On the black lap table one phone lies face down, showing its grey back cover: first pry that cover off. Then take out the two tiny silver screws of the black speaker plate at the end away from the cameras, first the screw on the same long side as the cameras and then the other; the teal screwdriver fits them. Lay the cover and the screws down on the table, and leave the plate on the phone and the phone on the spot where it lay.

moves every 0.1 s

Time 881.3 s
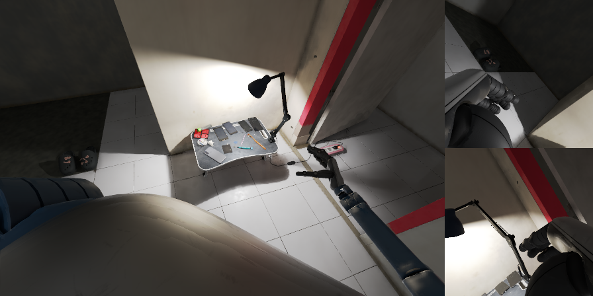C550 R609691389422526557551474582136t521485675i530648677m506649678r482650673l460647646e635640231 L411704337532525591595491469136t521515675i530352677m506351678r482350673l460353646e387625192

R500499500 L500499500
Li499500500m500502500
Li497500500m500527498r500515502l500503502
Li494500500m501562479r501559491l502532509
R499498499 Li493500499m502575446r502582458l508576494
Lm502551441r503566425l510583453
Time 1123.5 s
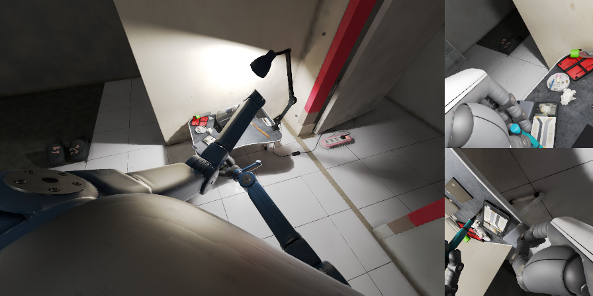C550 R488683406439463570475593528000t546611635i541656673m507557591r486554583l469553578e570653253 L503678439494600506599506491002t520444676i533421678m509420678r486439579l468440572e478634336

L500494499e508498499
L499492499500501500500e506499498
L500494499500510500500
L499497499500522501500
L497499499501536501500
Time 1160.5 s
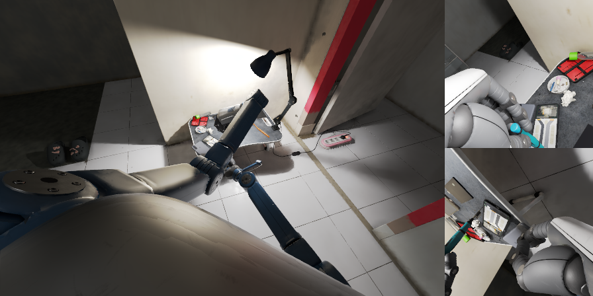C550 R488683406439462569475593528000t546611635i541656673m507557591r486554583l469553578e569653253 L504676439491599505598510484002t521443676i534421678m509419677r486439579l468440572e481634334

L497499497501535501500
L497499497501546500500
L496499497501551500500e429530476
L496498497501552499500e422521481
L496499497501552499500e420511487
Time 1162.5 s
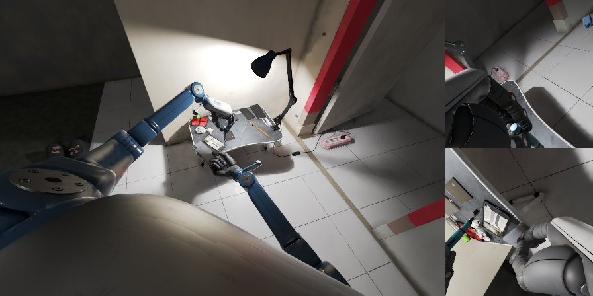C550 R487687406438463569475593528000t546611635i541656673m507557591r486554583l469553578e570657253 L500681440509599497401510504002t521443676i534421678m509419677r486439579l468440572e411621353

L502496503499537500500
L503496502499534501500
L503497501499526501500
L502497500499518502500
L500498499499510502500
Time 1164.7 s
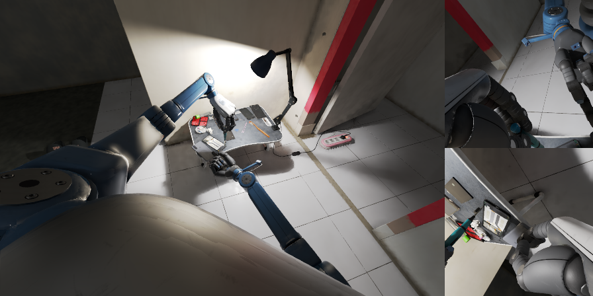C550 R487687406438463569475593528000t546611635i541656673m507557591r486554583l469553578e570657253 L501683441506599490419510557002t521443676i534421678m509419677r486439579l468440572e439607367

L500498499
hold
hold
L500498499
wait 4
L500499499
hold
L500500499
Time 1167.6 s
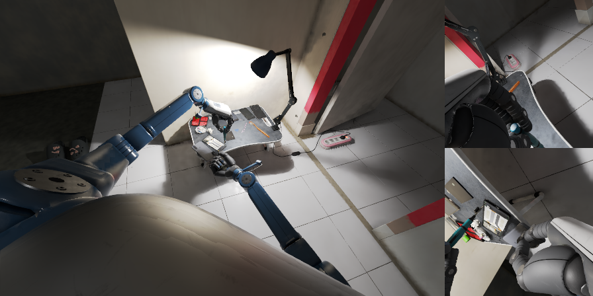C550 R486688405437463568475593528000t546611635i541656673m507557591r486554583l469553578e571659254 L498684440510600498404509472001t521443676i534421678m509419678r486439579l468440572e403625345

L500501495501473499500
L501501496501473499500
L502501495501473500500
L501501496500473500500
L501501496500473500500
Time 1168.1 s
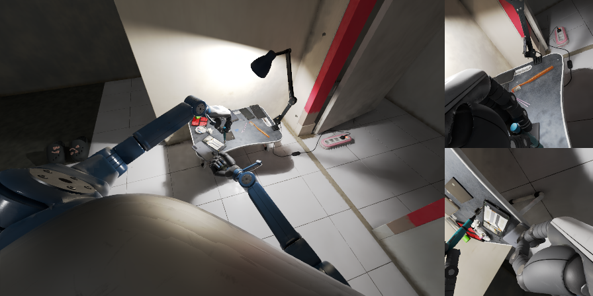C549 R492684408437462568475593528000t546611635i541656673m507557591r486554583l469553578e579654258 L504680441510599504431510428001t521443676i534421678m509419678r486439579l468440572e402627337

L502501496501473501500
L502501496501473501500
L503501497500473501500
L502501498500473502500
L503501497500473502500
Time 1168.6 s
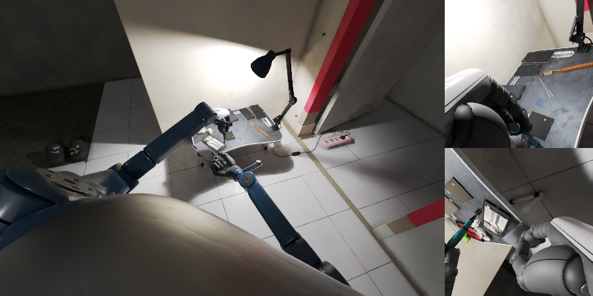C549 R492684408437463568475593528000t546611635i541656673m507557591r486554583l469553578e579654258 L504680441508599509474510404001t521443676i534421678m509419678r486439579l468440572e413639329

L503500497500473502500
L503500498500473502500
L503500499500472502500
L503500498500472502500
L504500498500473502500
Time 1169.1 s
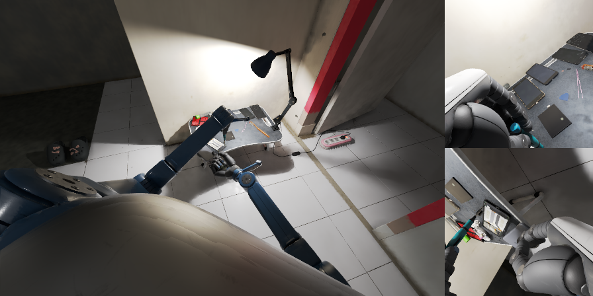C549 R492684408437463568475593528000t546611635i541656673m507557591r486554583l469553578e578654258 L505680440503599512525510404001t521443676i534421678m509419678r486439579l468440572e433648325

L504500499499473502500e544502506
L504500500499473502500
L503500500499472502500
L503500500499472502500t503487496m499506498
L503500500499473502500
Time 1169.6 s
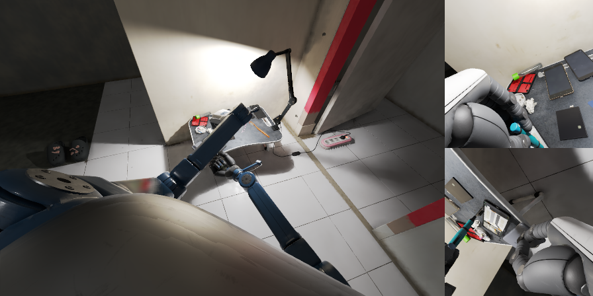C549 R492684408437462568475593528000t546611635i541656673m507557591r486554583l469553578e578654258 L505680440497599511568510428001t521443676i534421678m509419678r486439579l468440572e456648328

L504500500499473502500
L503500500500472501500
L503500500500472501500e540481516
L503500501499473501500
L503500501499474501500
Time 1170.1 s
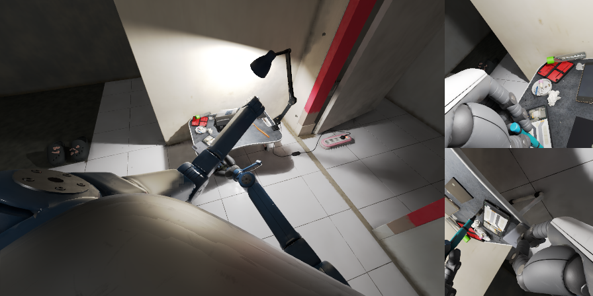C549 R492684408437462568475593528000t546611635i541656673m507557591r486554583l469553578e578654258 L506680441492599508595510470001t521443676i534421678m508419678r486439579l468440572e476640335

L502500500499478501500
L501500499499484501500e528483508
L501500499499491501500
hold
hold
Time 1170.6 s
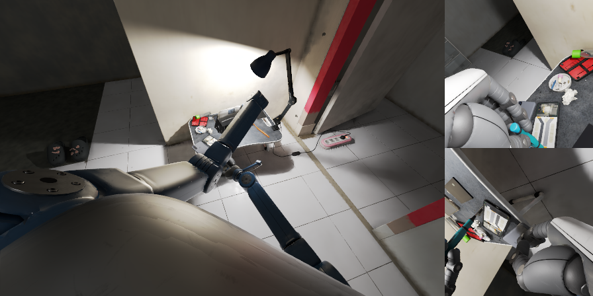C549 R492684408437462568475593528000t546611635i541656673m507557591r486554583l469553578e578654258 L507680441490599505599511494001t521443676i534421678m508419678r486439579l468440572e487634339

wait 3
L500499499
hold
L500499499
L500498499
Le504500498
L500497499
hold
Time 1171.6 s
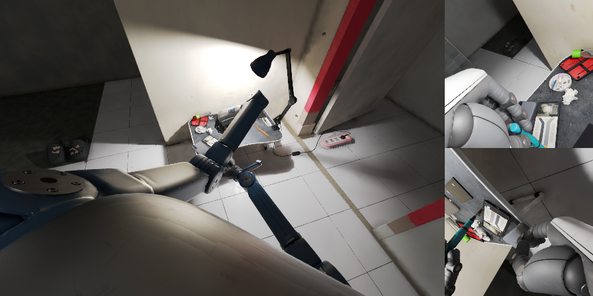C550 R488683406439463570475593528000t546611635i541656673m507557591r486554583l469553578e570653253 L504678438490599505599511491001t521443676i534421678m508419678r486439579l468440572e482632336

L500496500
L500495500
L500494499e505499499
L499494499e506499497
L500495499e506498498
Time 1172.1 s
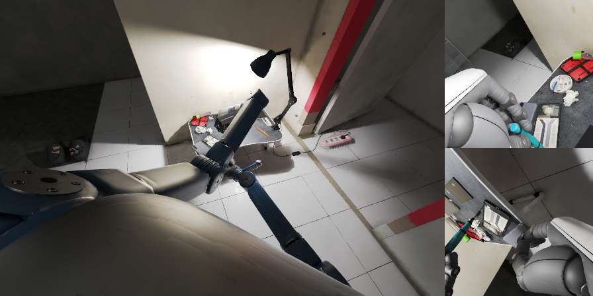C550 R488683406439462570475593528000t546611635i541656673m507557591r486554583l469553578e570653253 L503676438490599505599511491001t521443676i534421678m508419678r486439579l468440572e483632336

hold
hold
hold
L500498499501510500500
L499498499501522500500
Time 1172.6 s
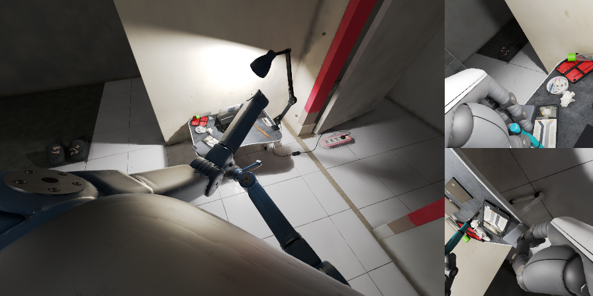C550 R488683406439463570475593528000t546611635i541656673m507557591r486554583l469553578e569653253 L504676438490599506598511481001t521443676i534421678m508419678r486439579l468440572e482634334

L496499498500535500500
L495499499500544500500
L496500498501549500500e433530477
L496499498501550499500e426522481
L496499498501550499500e425513486
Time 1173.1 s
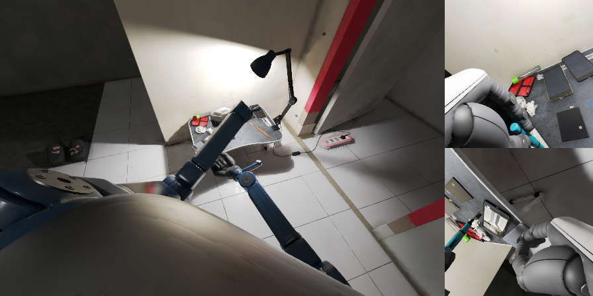C550 R488683406439463570475593528000t546611635i541656673m507557591r486554583l469553578e570653253 L502676438496599510551510415001t521443676i534421678m508419678r486439579l468440572e453649324

L496498499501548498500e426504491
L496498499501542498500
L497498500501535497500
L498498500501526497500
L498498500501518497500
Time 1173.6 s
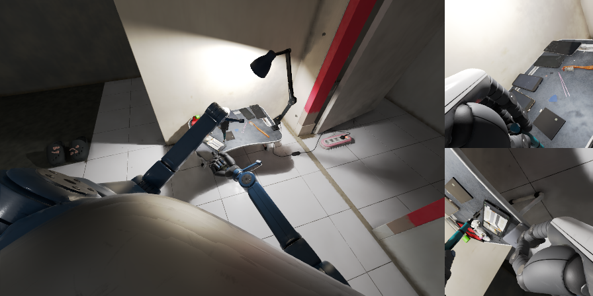C549 R492684408437463568475593527000t546611635i541656673m507557591r486554583l469553578e579654258 L505678441503599510492510401001t521443676i534421678m508419678r486439579l468440572e430648324

L498499499500509498500
L499500500
L500500500
L500501500
L499500499500500499500
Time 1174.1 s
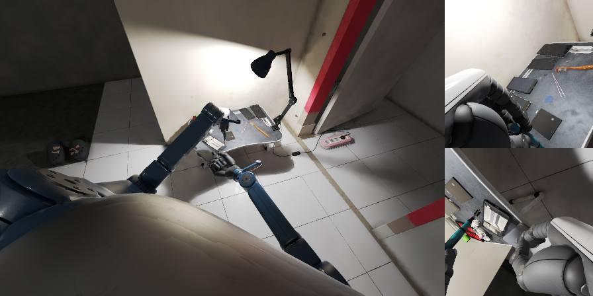C549 R492684408437463568475593528000t546611635i541656673m507557591r486554583l469553578e578654258 L505679441505599509487510401001t521443676i534421678m508419678r486439579l468440572e426647324

hold
L500499500
hold
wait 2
L500498499
L500498498
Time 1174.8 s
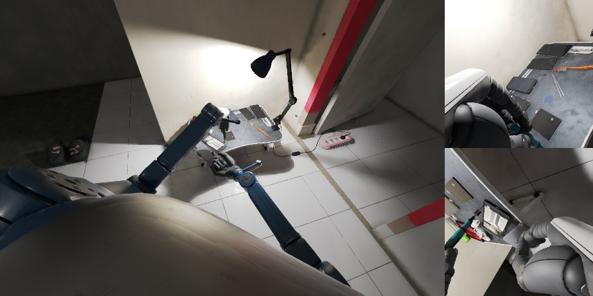C549 R492684408437463568475593528000t546611635i541656673m507557591r486554583l469553578e579654258 L505679441505599509487510401001t521443676i534421678m508419678r486439579l468440572e426648323

hold
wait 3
L500499499
L500500499
L501501499
hold
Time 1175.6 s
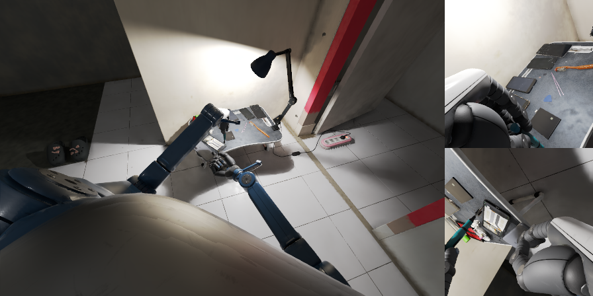C549 R492684408437463568475593528000t546611635i541656673m507557591r486554583l469553578e578654258 L505680441505599509487510401001t521443676i534421678m508419678r486439579l468440572e426648323

L500500499t503488496i497509497
hold
hold
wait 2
L500499500
L500498500
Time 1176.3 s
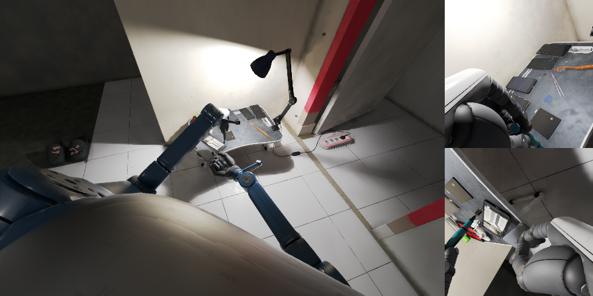C549 R492684408437463568475593528000t546611635i541656673m507557591r486554583l469553578e578654258 L505680441505599509487510401001t521443676i534421678m508419678r486439579l468440572e426648323

L500498499
L500497499
hold
L500497500
L501497499
hold
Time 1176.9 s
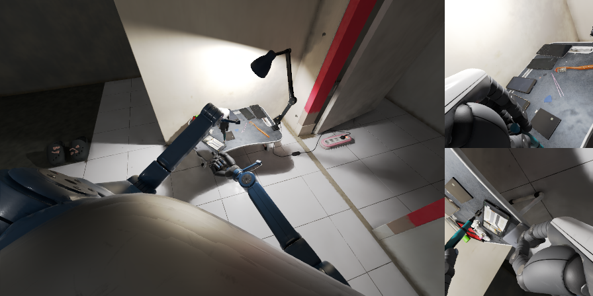C549 R492684408437463568475593528000t546611635i541656673m507557591r486554583l469553578e578654258 L505679441505599509487510401001t521443676i534421678m508419678r486439579l468440572e426648323

hold
L500498500
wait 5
L501498500
hold
hold
L500500499
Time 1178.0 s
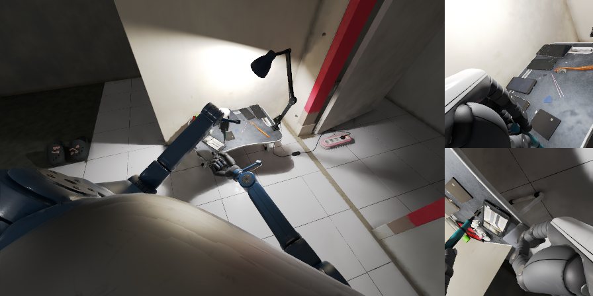C549 R492684408437463568475593528000t546611635i541656673m507557591r486554583l469553578e578654258 L505679441505599509487510401001t521443676i534421678m508419678r486439579l468440572e426648323

L500501499
L500501499
L500500500
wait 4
L500498499
hold
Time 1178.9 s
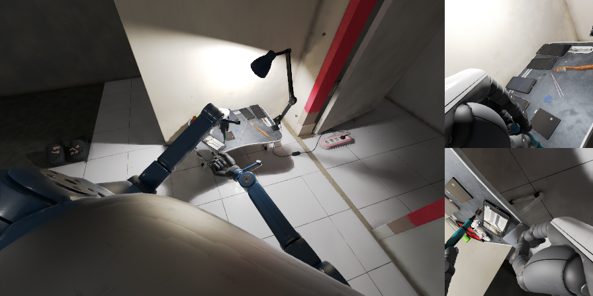C549 R492684408437463568475593528000t546611635i541656673m507557591r486554583l469553578e578654258 L505680441505599509487510401001t521443676i534421678m508419678r486439579l468440572e426648323

L500497499
L500496499
L500496500t502488496m501506497
L500496500
L500496499
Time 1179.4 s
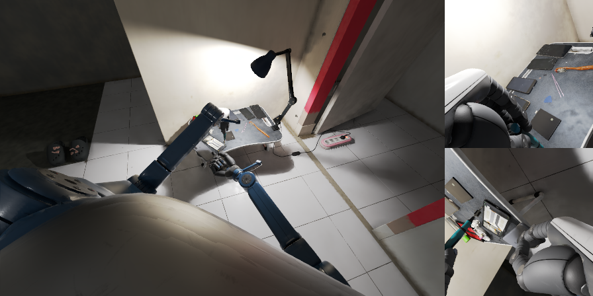C549 R492684408437463568475593528000t546611635i541656673m507557591r486554583l469553578e578654258 L505679441505599509487510401001t521443676i534421678m509419678r486439579l468440572e426648323

hold
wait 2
L501497500
L500495500500502500500
L500495500501510500500
L499497500501520500500
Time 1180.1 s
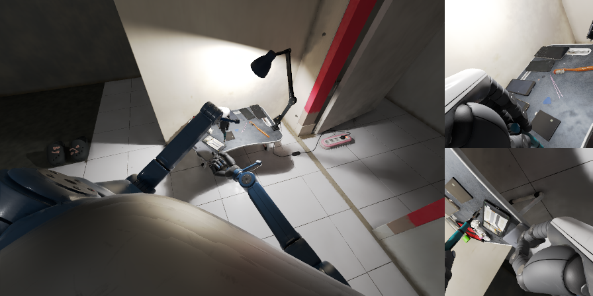C549 R492684408437463568475593528000t546611635i541656673m507557591r486554583l469553578e578654258 L505678441505599509481510402001t521443676i534421678m509419678r486439579l468440572e424646324

L499499500500529500500
L498498501500535499500
L498498502499536499500
L498498502499535498500
L499497502499533498500
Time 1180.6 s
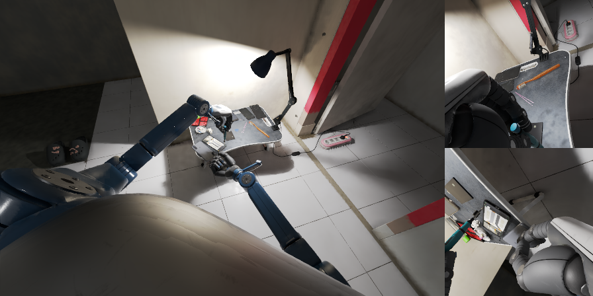C550 R486689405437463568475593528000t546611635i541656673m507557591r486554583l469553578e571659254 L499683439508600504427508432001t521443676i534421678m509419678r486439579l468440572e402636334

L498497502500533498500
L500497502499533498500
L500498503499533498500
L501498503499535498500
L501498502499539499500
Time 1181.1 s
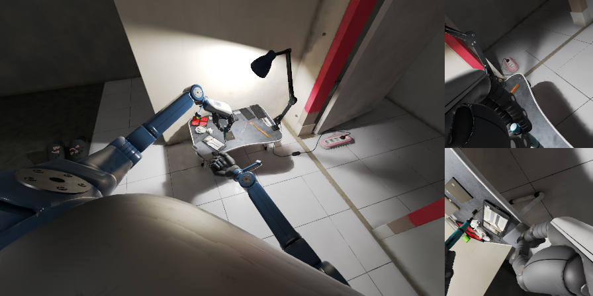C550 R486689405437463568475593528000t546611635i541656673m507557591r486554583l469553578e571659254 L498683440510600498401509488001t521443676i534421678m509419678r486439579l468440572e409626347

L503497502499540500500
L503497502499537501500
L503497501499533501500
L502497500499526501500e546467527
L502496499499518501500
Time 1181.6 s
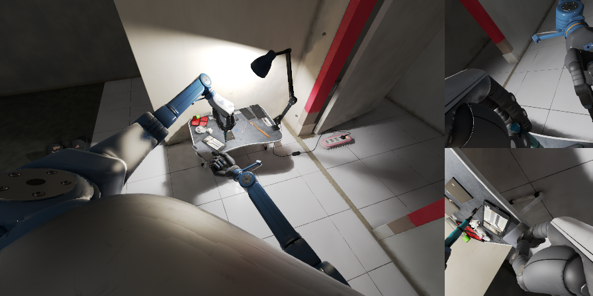C550 R486689405437462568475593528000t546611635i541656673m507557591r486554583l469553578e571659254 L499683440508599491414511549001t521443676i534421678m509419678r486439579l468440572e432612363

L501497499500509502500
L501499498
L500501499
L500500499
L501499499
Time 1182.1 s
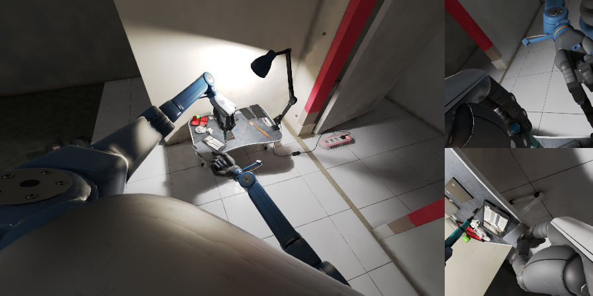C550 R487687406438463569475593528000t546611635i541656673m507557591r486554583l469553578e570657253 L501682440505599491418510557001t521443676i534421678m509419678r486439579l468440572e438607367

L501499498
L500499499
L500500499
L500499499
hold
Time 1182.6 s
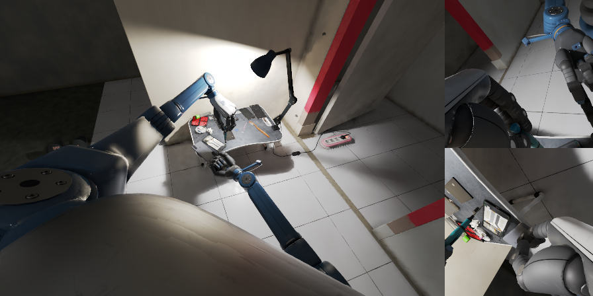C550 R487687406438463569475593528000t546611635i541656673m507557591r486554583l469553578e570657253 L501682440505599491418510557001t521443676i534421678m509419678r486439579l468440572e438607367

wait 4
L500498498
L499499498
hold
L500498499
hold
hold
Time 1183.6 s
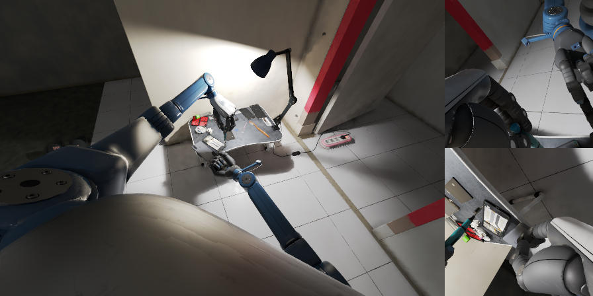C550 R487687406438463569475593528000t546611635i541656673m507557591r486554583l469553578e570657253 L501682440505599491418510557001t521443676i534421678m509419678r486439579l468440572e437608367

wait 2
L501498498
hold
L500499499
L500500499
hold
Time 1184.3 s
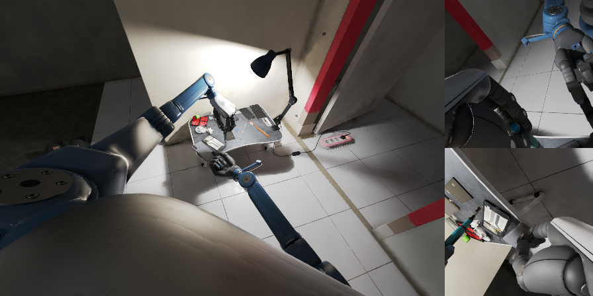C550 R487687406438463569475593528000t546611635i541656673m507557591r486554583l469553578e570657253 L501683440505599491418510557001t521443676i534421678m509419678r486439579l468440572e438608367

L500500499
hold
hold
hold
L500501498500494500500
L499501498500488500500
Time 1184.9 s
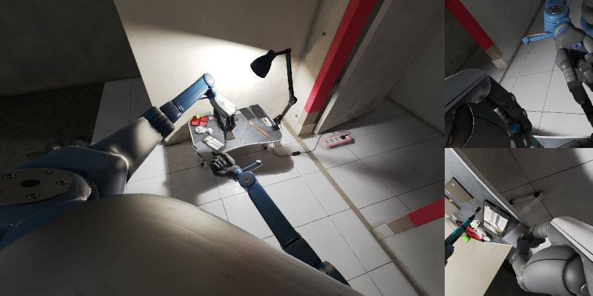C550 R487687406438462569475593528000t546611635i541656673m507557591r486554583l469553578e570657253 L501683440506599491417510554001t521443676i534421678m509419678r486439579l468440572e436609366

L497501497500481500500
L497501497500475499500
L497501496500472499500e456523476
L498501496501471499500
L498501496501471499500
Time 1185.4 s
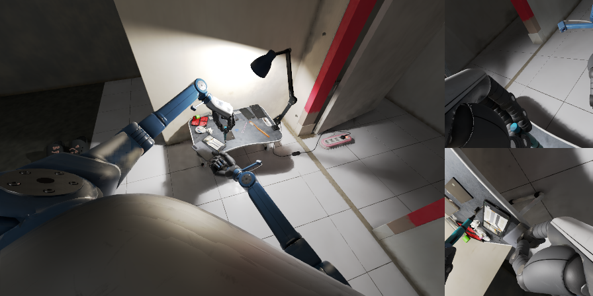C550 R487687406438463569475593528000t546611635i541656673m507557591r486554583l469553578e570657253 L501683440508600494401509513001t521443676i534421678m509419678r486439579l468440572e416619356

L499501496500472499500
L499501496500472499500
L499501496501472499500
L499501495501472499500
L500501495501472499500
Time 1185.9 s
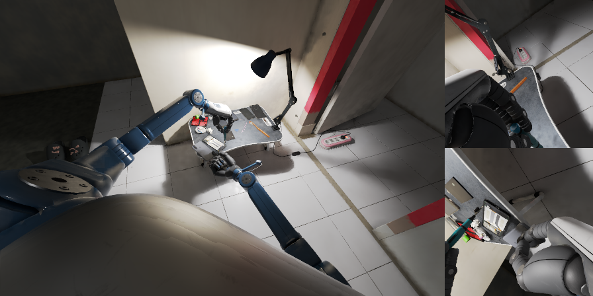C550 R487687406438463569475593528000t546611635i541656673m507557591r486554583l469553578e570657253 L500683439510599499408509462001t521443676i534421678m509419678r486439579l468440572e400625344

L501502495501472499500
L501502496501473500500
L501501496500473500500
L502501496500472501500
L503501496501472501500
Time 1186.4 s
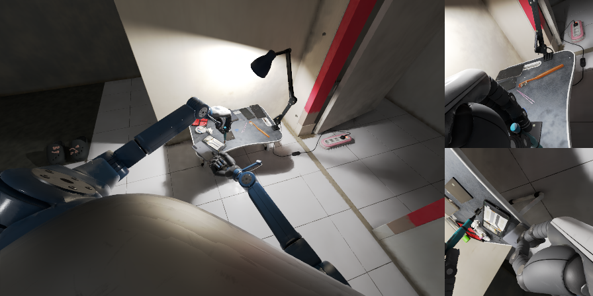C550 R488683406439463569475593528000t546611635i541656673m507557591r486554583l469553578e570653253 L502678438510599505439510421001t521443676i534421678m509419678r486439579l468440572e398628336

L502501497501472501500
L502501498500472501500
L502501498500472502500
L502501498500472502500
L502501498500472502500
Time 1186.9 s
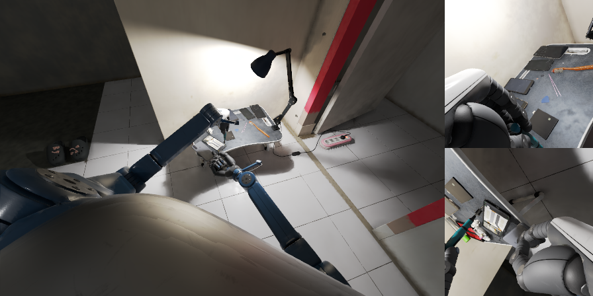C550 R488683406439462570475593528000t546611635i541656673m507557591r486554583l469553578e570653253 L502678438507599510487510401001t521443676i534421678m509419678r486439579l468440572e412641328

L503500498500472502500
L503500499500472502500
L503500499500472502500
L503500499499472502500
L503500499499471502500
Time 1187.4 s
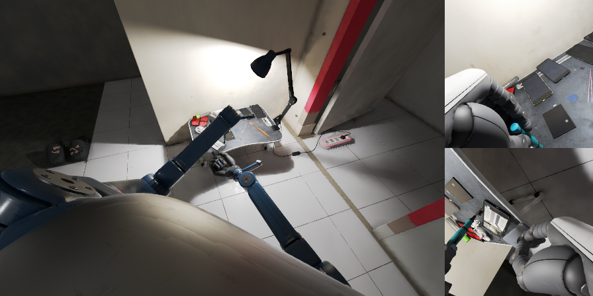C550 R488683406439462570475593528000t546611635i541656673m507557591r486554583l469553578e570653253 L503678438502599511537510408001t521443676i534421678m509419678r486439579l468440572e434647326

L503500500499471502500e546496509
L503500500499472502500
L502501501499472502500
L503500501499472502500
L503500500499472502500
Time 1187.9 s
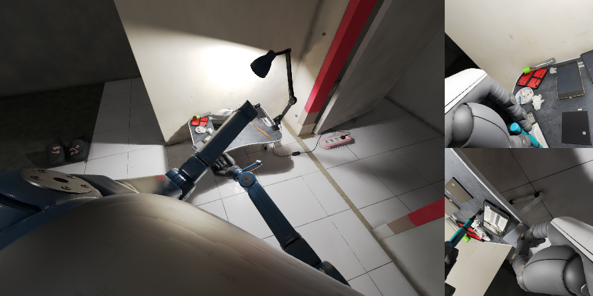C549 R488683406439462570475593528000t546611635i541656673m507557591r486554583l469553578e570653253 L503678439496599510579509439001t521443676i534421678m509419678r486439579l468440572e457644330

L502500500500471502500
L502500500500472502500
L502500500499478501500
L502500500499484501500
L501500499499491501500
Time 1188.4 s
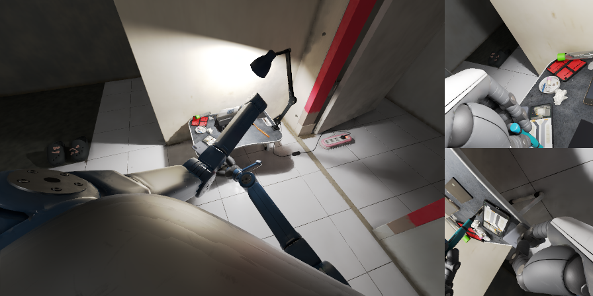C550 R488683406439463570475593528000t546611635i541656673m507557591r486554583l469553578e570653253 L504678439491599507597510478001t521443676i534421678m509419678r486439579l468440572e475636335

hold
hold
L499500499
hold
L499499499
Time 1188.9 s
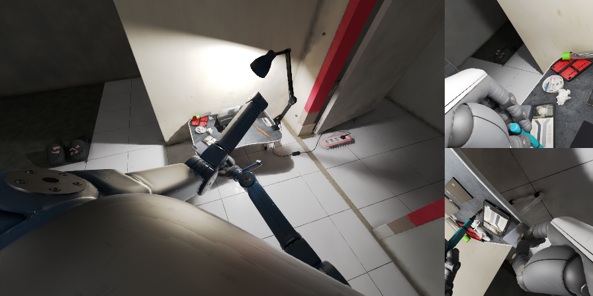C550 R488683406439463570475593528000t546611635i541656673m507557591r486554583l469553578e570653253 L504678439490599506597511480001t521443676i534421678m509419678r486439579l468440572e476635336

L500499499
L500498499
hold
hold
L500497499
L500496499
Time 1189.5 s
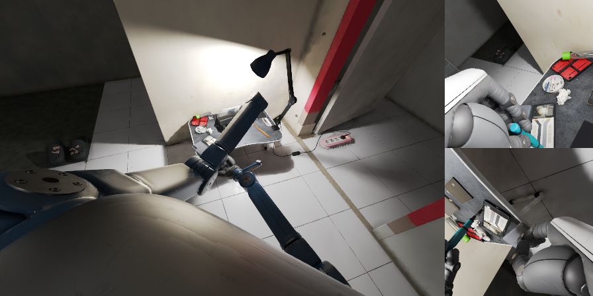C550 R488683406439463570475593528000t546611635i541656673m507557591r486554583l469553578e570653253 L504678438490599506597511480001t521443676i534421678m509419678r486439579l468440572e476635336

L500496500
L500496500
L500496499
L500497499
hold
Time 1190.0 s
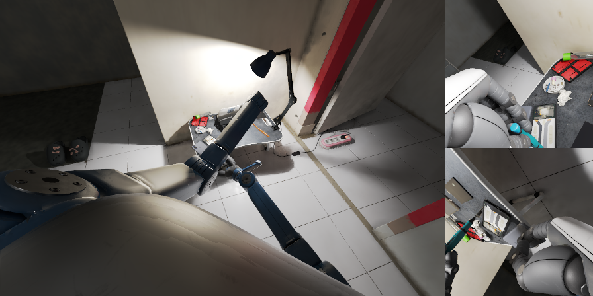C550 R488683406439463570475593528000t546611635i541656673m507557591r486554583l469553578e570653253 L504677438490599506597511480001t521443676i534421678m509419678r486439579l468440572e476635336

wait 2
L500499500
L501500500
L501500500
hold
L500499500
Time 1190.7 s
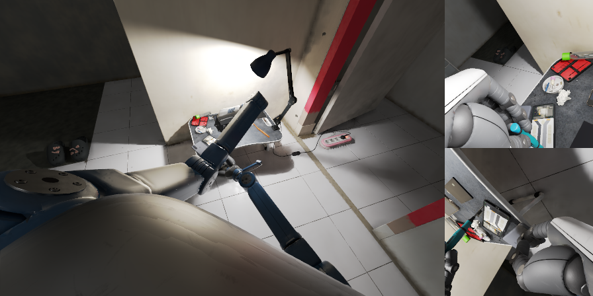C550 R488683406439463570475593528000t546611635i541656673m507557591r486554583l469553578e570653253 L504677439490599506597511480001t521443676i534421678m509419678r486439579l468440572e477634336

hold
hold
Lt503489496m499506497
hold
hold
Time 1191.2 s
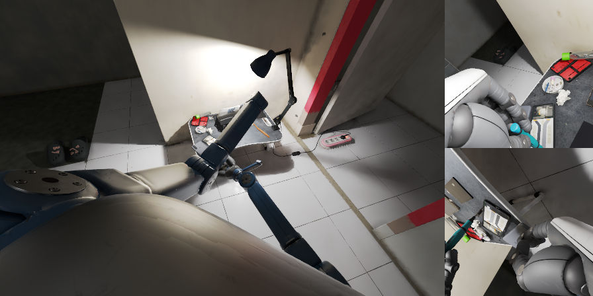C550 R488683406439463570475593528000t546611635i541656673m507557591r486554583l469553578e570653253 L504678439490599506597511480001t521443676i534421678m508420677r486439579l468440572e477634336

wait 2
L500498499
L500497499
L500496499
L500495499
L500494500
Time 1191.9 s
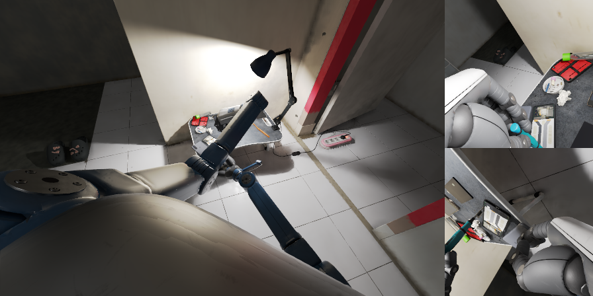C550 R488683406439463570475593528000t546611635i541656673m507557591r486554583l469553578e570653253 L504676439490599506597511480001t521443676i534421678m508420677r486439579l468440572e477634336

L500494500
L500494500
L500494499
hold
hold
